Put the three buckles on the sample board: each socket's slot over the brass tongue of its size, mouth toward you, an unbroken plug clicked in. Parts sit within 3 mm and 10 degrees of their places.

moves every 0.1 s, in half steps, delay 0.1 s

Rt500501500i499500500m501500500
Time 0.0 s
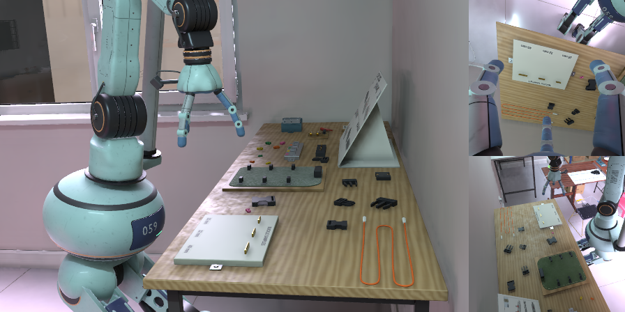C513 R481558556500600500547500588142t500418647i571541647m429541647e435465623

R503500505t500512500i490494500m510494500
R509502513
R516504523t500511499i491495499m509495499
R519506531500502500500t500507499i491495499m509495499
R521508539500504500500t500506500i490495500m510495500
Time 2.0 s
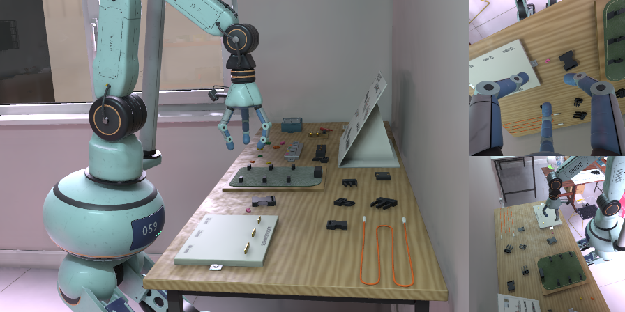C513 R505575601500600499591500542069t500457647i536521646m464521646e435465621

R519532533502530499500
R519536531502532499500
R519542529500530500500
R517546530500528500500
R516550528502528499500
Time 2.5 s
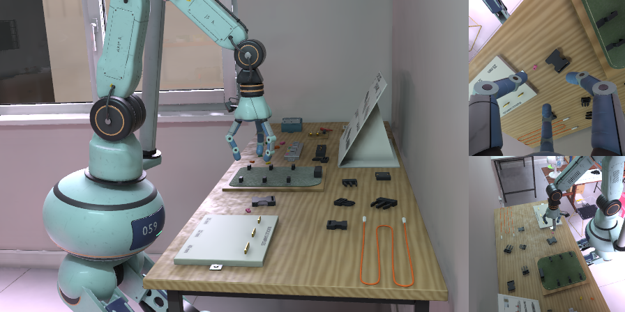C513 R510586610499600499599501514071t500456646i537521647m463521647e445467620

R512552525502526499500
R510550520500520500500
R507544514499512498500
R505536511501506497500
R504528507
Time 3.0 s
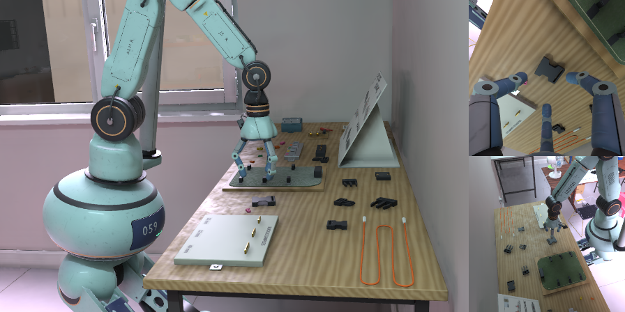C513 R513599615500600500600500498071t500456646i537521647m463521647e456471619

R502516504500502500500
hold
hold
R500502500
R500506500
R499510498
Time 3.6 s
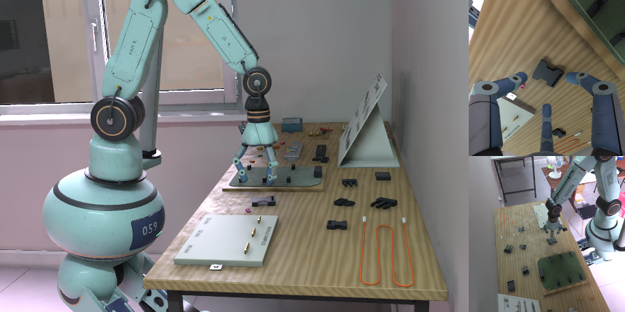C513 R513601615500600500600500497071t500456646i537521647m463521647e458472619

R500516500
R503520501
R504526503
R504530503
R504532503
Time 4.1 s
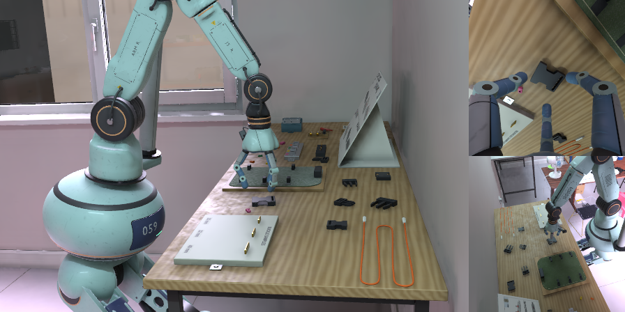C513 R514607616500600500600500497071t500456646i537521647m463521647e463474618

R503532501
R502528499
R499522498
R497516499
R498512501
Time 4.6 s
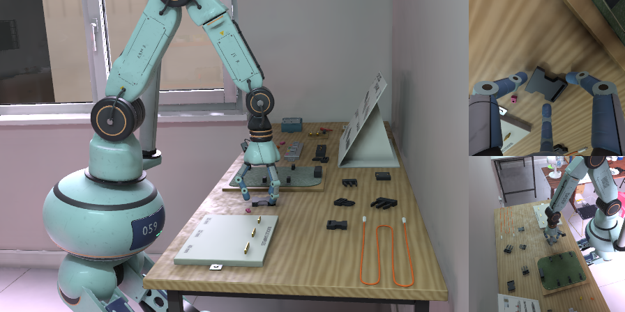C513 R514614616500600500600500497071t500456646i537521647m463521647e469478617

hold
hold
hold
Rt500505500i496498500m504498500
hold
Rt500505500i496498500m504498500
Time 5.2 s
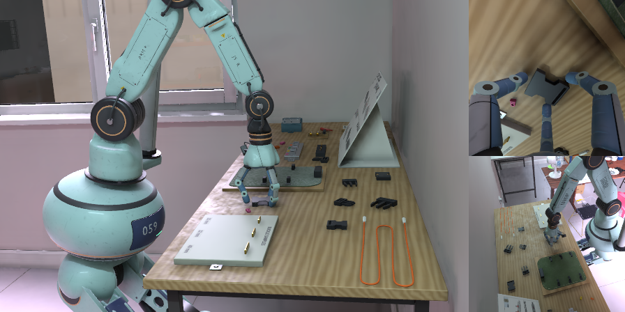C513 R514615616500600500600500497065t500460647i535520647m465520647e470478617

Rt500505500i496498500m504498500
Rt500505500i496498500m504497500
Rt500502499i497498499m504498499
Rt500508498i489493497m511493497
Rt500514496i481489494m519490494
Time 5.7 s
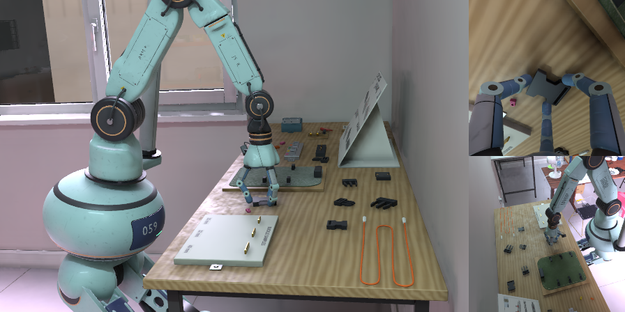C513 R514615616500600500600500497055t500465646i531518646m469517646e470478617

Rt500517495i479489492m521489492
Rt500513496i480491493
Rt500509497i484494495m515493495
Rt500504499i488497497m511496497
Rt500501500i491499498m508498498
Rt500500501i493500499m506499499
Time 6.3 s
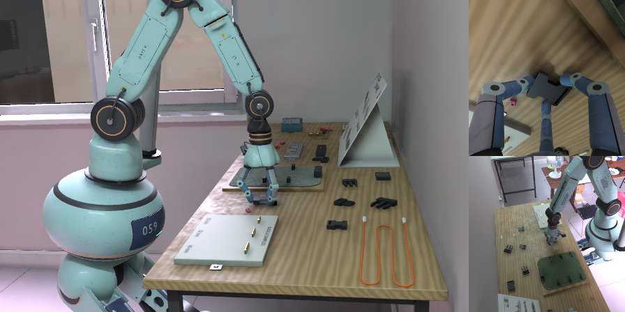C513 R514615616500600500600500497050t500469645i530516646m470516646e469478617

Rt500499500i494501499m505500499
Ri495501499
Rt500499500i496501499m505500499
R500496500t500501500i494500499m507499499
R499488498t500505499i491495498m509496498
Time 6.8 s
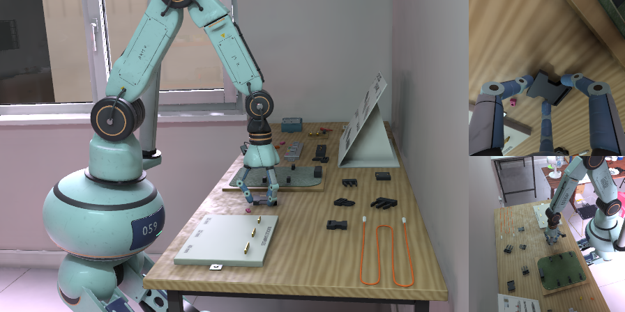C513 R514615616500600500600500497053t500467646i530517646m469517646e469478617

R499476494t500507498i489494497m512494497
R497466490t500505498m511495497
R497458481t500502499i492497498m508497498
R498454470500502500500t500501500i494499499m506499499
R496456460500504500500t500499500i495500499m504499499
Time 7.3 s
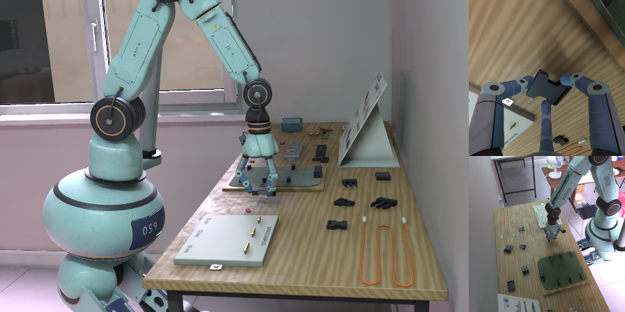C513 R513605611500600500600500497051t500468646i530516646m470516646e461473617

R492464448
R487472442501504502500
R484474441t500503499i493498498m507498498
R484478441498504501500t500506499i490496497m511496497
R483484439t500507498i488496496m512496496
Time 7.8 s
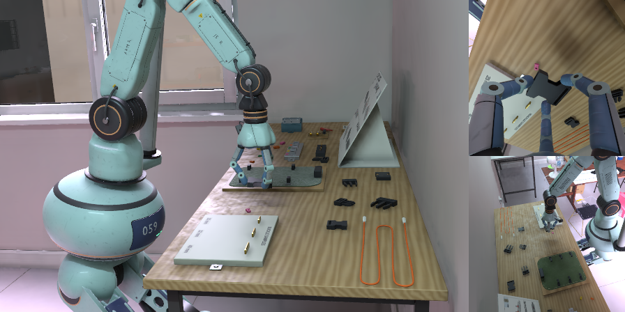C513 R510597596500600501600500493051t500468645i530516646m469516646e454471615

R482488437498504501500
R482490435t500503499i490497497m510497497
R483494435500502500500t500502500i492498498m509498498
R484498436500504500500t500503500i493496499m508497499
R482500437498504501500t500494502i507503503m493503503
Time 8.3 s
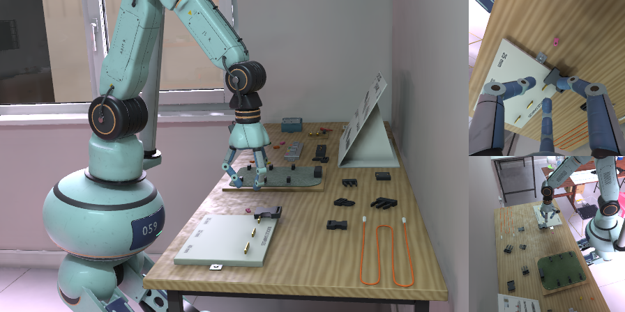C513 R505595578500600501600500490038t500471645i522514644m478513644e453471611

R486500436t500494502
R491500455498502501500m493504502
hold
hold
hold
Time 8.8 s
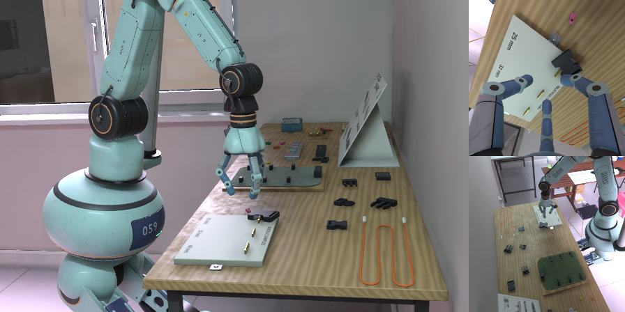C513 R503595569500600500599500489052t500466647i529517647m471517647e454472608

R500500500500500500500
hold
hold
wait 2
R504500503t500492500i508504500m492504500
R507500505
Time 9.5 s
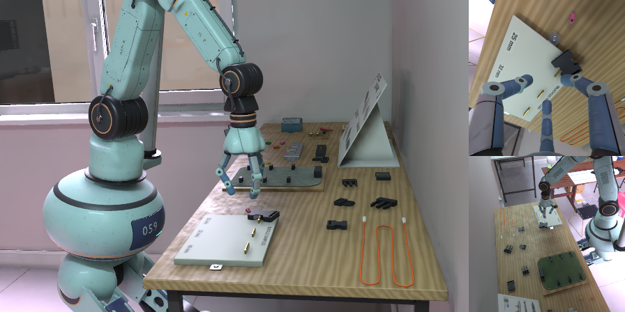C513 R503595569500600500599500488055t500464647i530518647m470518647e454472608

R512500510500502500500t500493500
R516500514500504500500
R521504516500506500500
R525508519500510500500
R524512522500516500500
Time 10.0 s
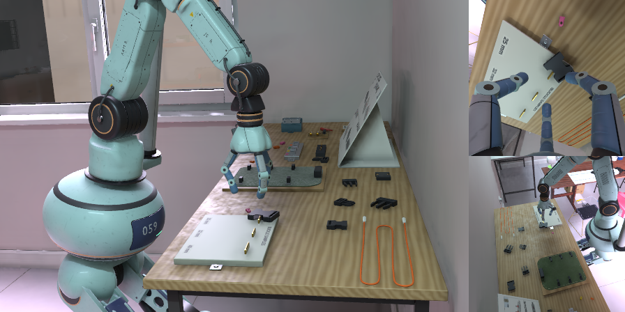C513 R508596573499600500599501483069t500458647i537521647m463521647e456473608

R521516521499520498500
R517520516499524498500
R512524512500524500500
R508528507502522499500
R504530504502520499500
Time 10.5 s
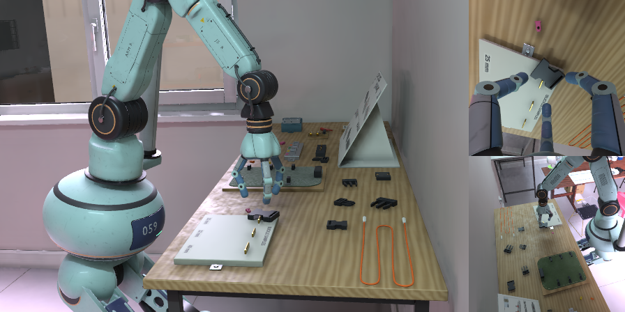C513 R512602577500600500593500463069t500458647i537521647m463521647e461476607

R501532502500518500500
R499532503500514500500
R501528502500508500500
R502524499500504500500
R502518499
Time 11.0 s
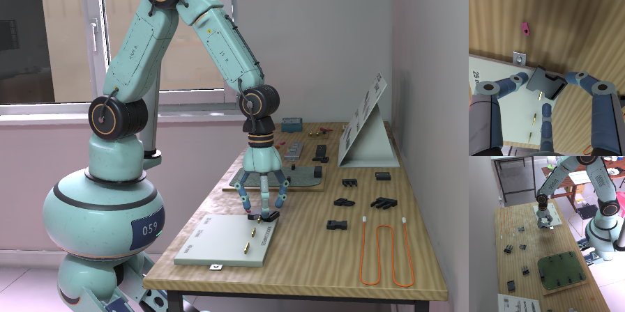C513 R513610577499600500588501453069t500458647i537521647m463521647e466479604

R500514500499502498500
R500508500
R500504500500500500500
R502504499
hold
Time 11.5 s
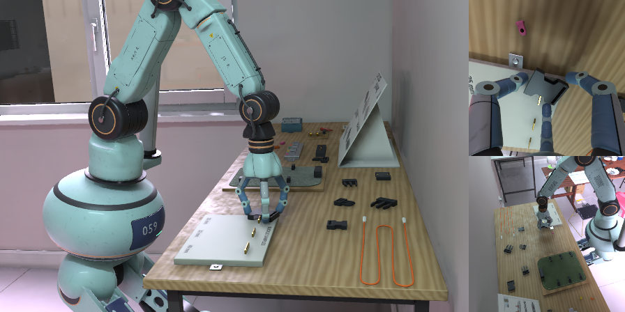C513 R513612577500600500588500452069t500458647i537521647m463521647e467480603

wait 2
Rt500501500i493497501m506497501
Rm506498501
Ri493496500m505498501
Ri493495499m506498501
Ri492495499m506498501
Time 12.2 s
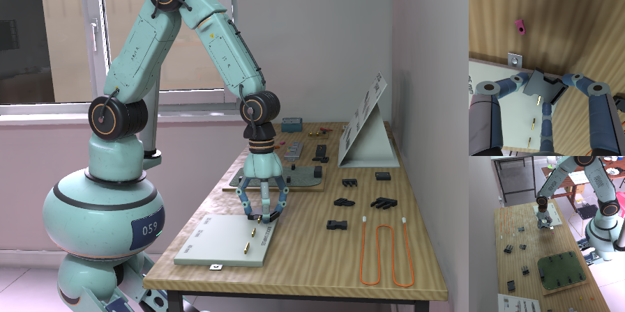C513 R513612577500600500588500452061t500458647i531518647m467519648e467480603

hold
Ri493497499
hold
Rt500501500
hold
Rt500502499
hold
Rt500502499i493498499
hold
R500502500
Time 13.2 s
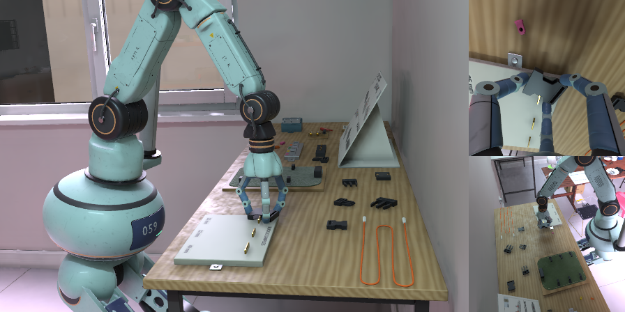C513 R513612577500600499588500452059t500459646i529516648m467519649e467480604

R500500500
hold
R500498500t500499501
R502498499
R502496499
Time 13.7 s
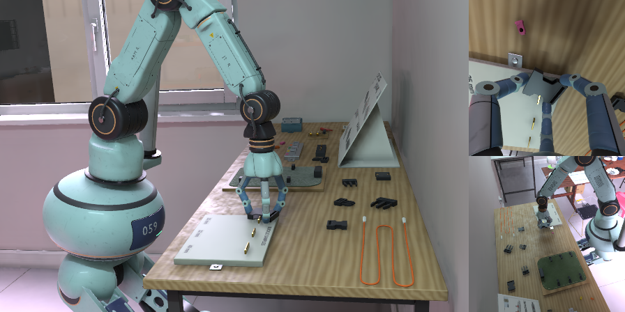C513 R513611577500600500588500452059t500458647i529516648m467518649e467480604

Rt500501501
R499496498
Rt500503500
hold
R500498500
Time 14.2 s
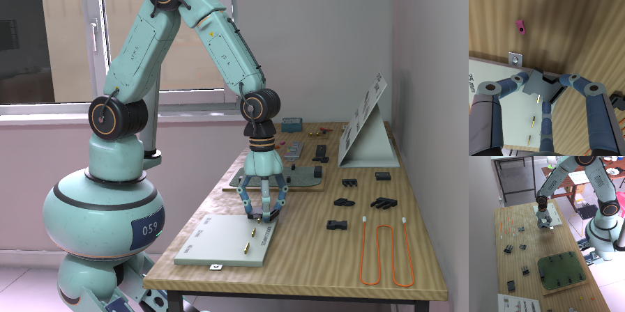C513 R513611577500600500588500452058t500458648i529516648m468518649e467480604

hold
hold
hold
R500496500
R500492500
R500488500
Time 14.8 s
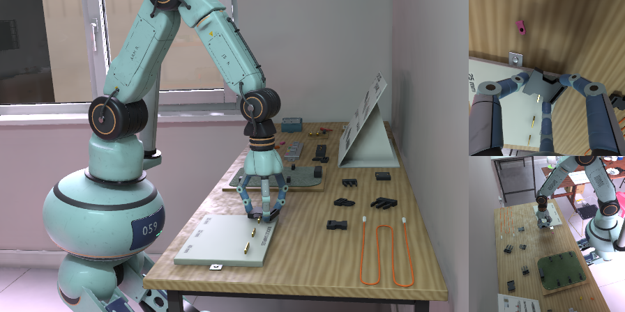C513 R513610577500600500588500452058t500459647i529516648m468518649e466479604

R498486501
R498488501
R499488498500498500500
R496488488500496500500
R492488479500494500500
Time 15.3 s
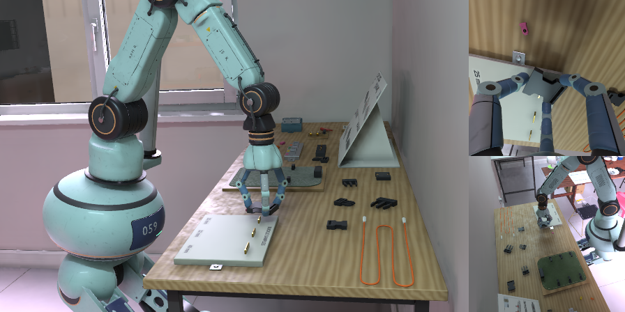C513 R513606577500600500588500453058t500459647i529516648m467518649e464477605

R489492470500492500500
R487494464500492500500
R486494462500492500500
R485494461498494501500
R484496459498494501500
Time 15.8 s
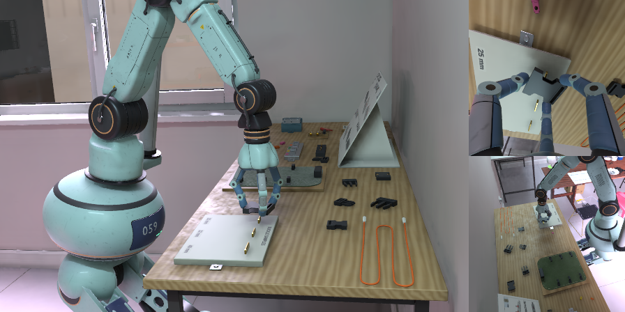C513 R510604568500600500591500459058t500459647i529516648m467518649e462477602

R486498458500492500500
R487500460500494500500
R487500460500494500500
R485502461498494501500
R483502461498494501500
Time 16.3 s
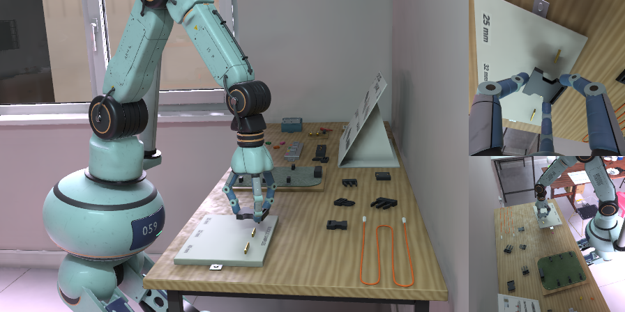C513 R506604556500600500594500465058t500459647i529516648m467518649e462479598

R485502461500494500500
R486502458500494500500
R487500460498494501500
R486500462498492501500
R483500461500492500500
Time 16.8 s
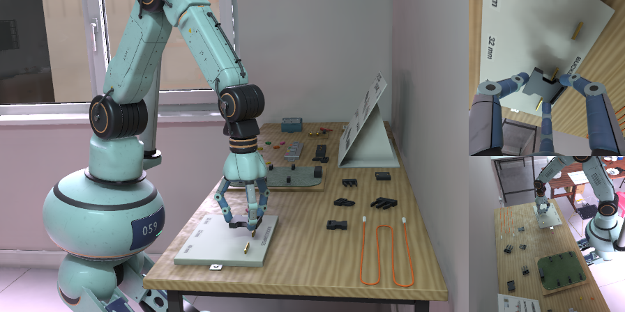C513 R502604545500600500596500471058t500459647i529516648m467518649e461481593

R484500459500494500500
R487502460500494500500
R488504461500492500500
R489504465498494501500
R492506470498494501500
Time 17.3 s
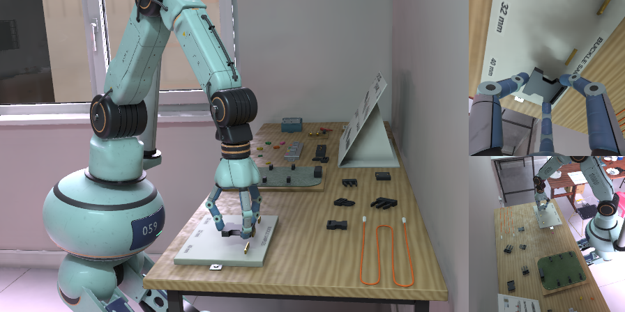C513 R498605534500600500598500478058t500459647i529516648m467518649e461484587

R495508480
R496508487500496500500
R496508493
R498508496
hold
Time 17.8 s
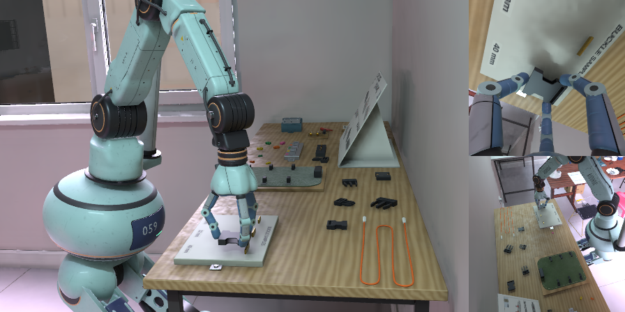C513 R496607530500600500598500481058t500459647i529516648m467518649e462486584

R498502501
hold
hold
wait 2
R500502500
R500504500
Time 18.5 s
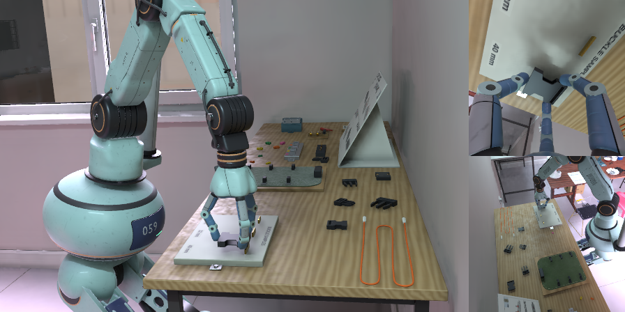C513 R496608530500600500598500481058t500459647i529516648m467518649e462486584

R500504500
R500504500
R502506499
R500508500
R500508500
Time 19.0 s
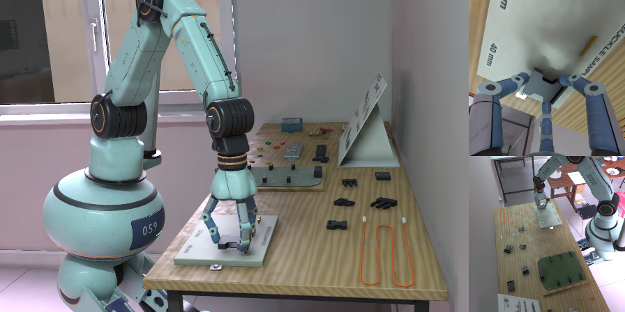C513 R496609530500600500598500481058t500459647i529516648m467518649e462487583

R500508500
R501506502
R501506502
R500506500
hold
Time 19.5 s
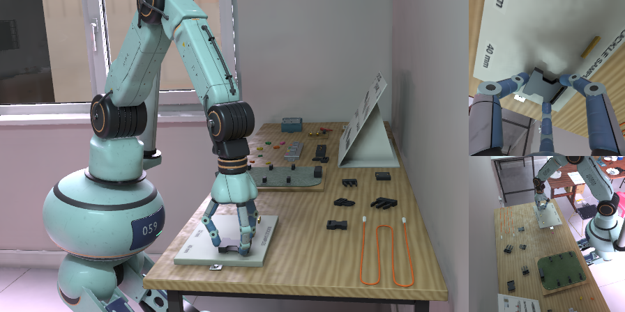C513 R496611530500600500598500481058t500459647i529516648m467518649e463488583

R498504501
hold
R499502498
hold
hold
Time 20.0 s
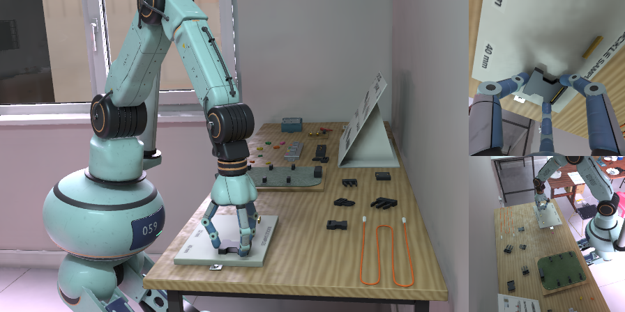C513 R496612530500600500598500481058t500459647i529516648m468518649e463488582

Rt500499498
hold
Ri495498499m504499499
Rt500500501i498499500m501500500
Ri501501500m499501500
Rt500497502i503502500m497502500
Rt500495501i504503500m495503500
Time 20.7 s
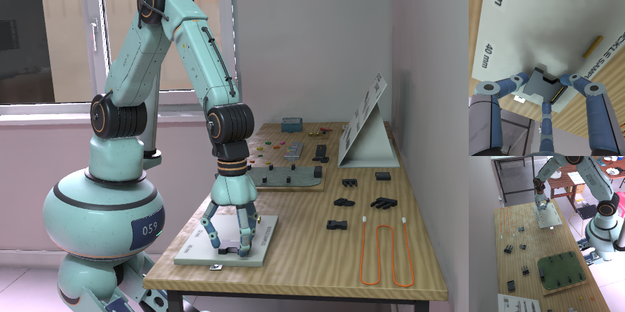C513 R496612530500600500598500481061t500458647i530517649m466519649e463488582

Rt500493500i512508498m489506498
Rt500498499i509506498m490506497
Rt500501499i506503498m495503497
Rm501500499
R502498499m503498500
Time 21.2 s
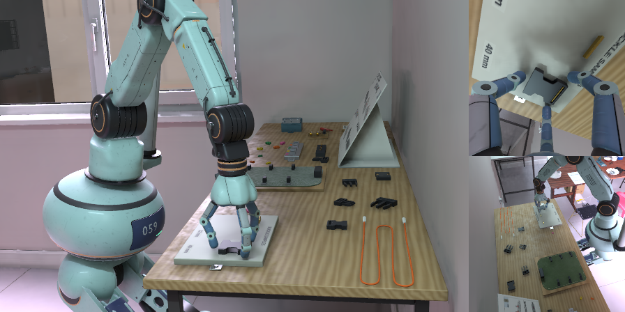C513 R496612530500600500598500481078t500454647i540523647m458524646e463488582

R503498501i499500500m503498500
R503494501m502499500
R501490502
R500486500
R499484498
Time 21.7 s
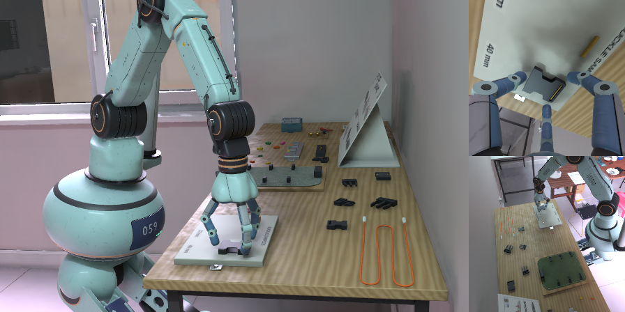C513 R496609530500600500598500481075t500454647i539523647m460523647e463487583

R499480498
R501480502
R501484502
R501492502
hold
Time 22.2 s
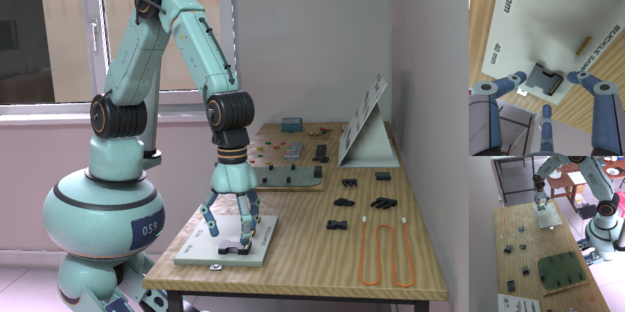C513 R496605530500600500598500481075t500454647i539523647m461523647e461485585

R500500500
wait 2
R506496504t500511500i491494500m510494500
R515492508t500504499i495497499m505497499
R525492514500496500500t500503500i497498500m503498500
R532492520500492500500t500505500i496498500m504498500
R540492527500488500500t500507499i493496499m507496499
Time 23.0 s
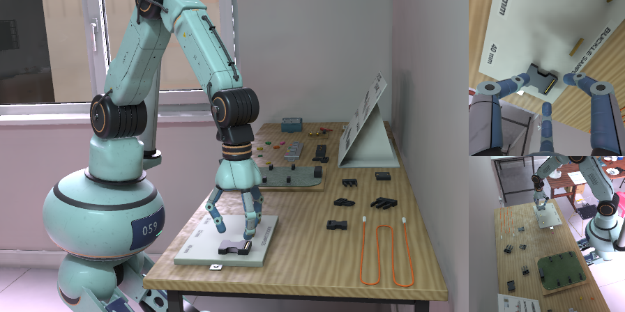C513 R501604533499600500599500483063t500460646i534519646m466520646e463485587

R548492530500484500500t500504500i497498500m503498500
R551492531500480500500t500504499i495497499m505497499
R548494530502478499500t500510498i488493497m512493497
R546496531502478499500t500502500i497498500m503498500
R549498532499476498500t500497501i503502501m497502501
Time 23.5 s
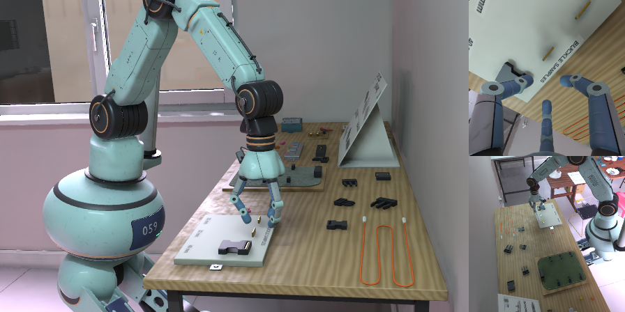C513 R513602541499600500600501501040t500471645i524514645m476514645e467485591

R551498531499474498500
R552500528500474500500i505503501
R548502525502474499500
R546504526502472499500
R544502525500472500500
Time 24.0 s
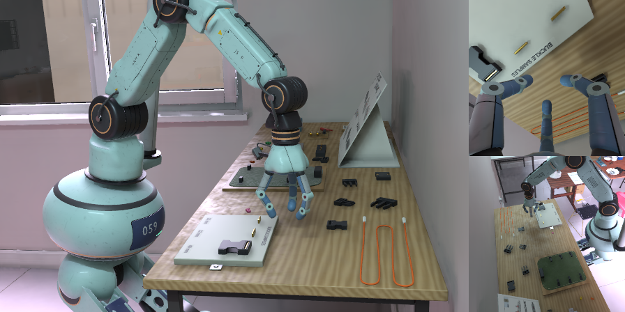C513 R527602549500600500597500525052t500466646i529517646m471517646e473488593

R544500525500472500500
R544502525500470500500
R544504525499470498500
R544506525501470497500
R544506525502468499500
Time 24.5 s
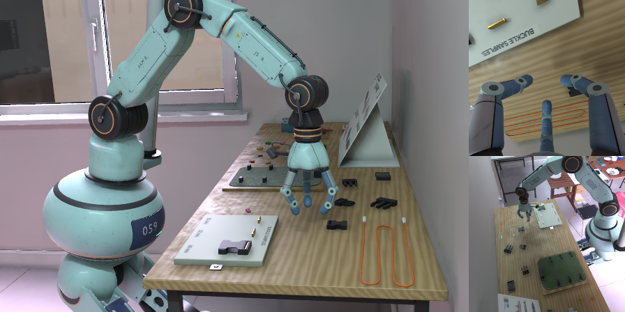C513 R539602556500600500586500551052t500466646i529517646m471517646e479492595

R544508525500468500500
R544512525500472500500
R544520525500478500500
R540528523499486498500
R529536517499492498500
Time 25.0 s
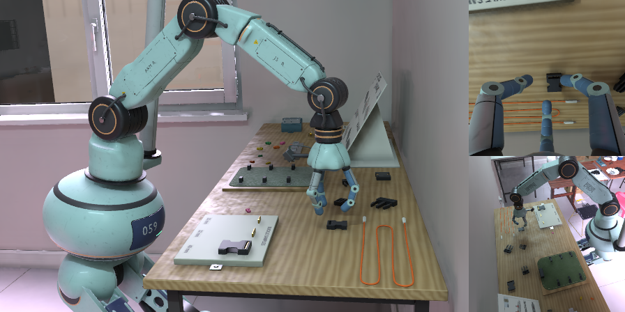C513 R552606563499600500570500572052t500466646i529517646m471517646e486499596

R514536511
R504530504
R500522500
R500516500
R500510500
